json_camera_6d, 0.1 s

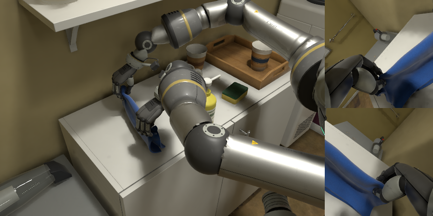R -131 -42 1006, 1 77 64, -88 31 -36, 1, tips 13 35 102, 19 49 105, 4 47 104, -10 43 102, -23 44 92. L -45 63 879, 1 77 64, 88 -31 36, 4, tips 16 -35 102, 19 -52 106, 3 -51 105, -11 -45 103, -23 -46 92. Camera 696, -1 -77 -64
{"right": {"position": [-0.131, -0.042, 1.006], "rotation": [0.468, 0.563, -0.681, -0.883, 0.305, -0.356], "gripper": 0.001, "thumb": [0.013, 0.035, 0.102], "index": [0.019, 0.049, 0.105], "middle": [0.004, 0.047, 0.104], "ring": [-0.010, 0.043, 0.102], "little": [-0.023, 0.044, 0.092]}, "left": {"position": [-0.045, 0.063, 0.879], "rotation": [-0.470, -0.561, 0.681, 0.883, -0.307, 0.356], "gripper": 0.004, "thumb": [0.016, -0.035, 0.102], "index": [0.019, -0.052, 0.106], "middle": [0.003, -0.051, 0.105], "ring": [-0.011, -0.045, 0.103], "little": [-0.023, -0.046, 0.092]}}

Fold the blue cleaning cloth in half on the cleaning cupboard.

{"right": {"position": [-0.134, -0.041, 1.006], "rotation": [0.468, 0.563, -0.681, -0.884, 0.305, -0.355], "gripper": 0.000, "thumb": [0.015, 0.052, 0.095], "index": [0.017, 0.036, 0.100], "middle": [0.003, 0.042, 0.102], "ring": [-0.010, 0.043, 0.102], "little": [-0.023, 0.044, 0.092]}, "left": {"position": [-0.047, 0.065, 0.878], "rotation": [-0.470, -0.561, 0.681, 0.883, -0.307, 0.355], "gripper": 0.000, "thumb": [0.015, -0.051, 0.095], "index": [0.017, -0.037, 0.101], "middle": [0.004, -0.045, 0.103], "ring": [-0.011, -0.045, 0.102], "little": [-0.023, -0.046, 0.092]}}
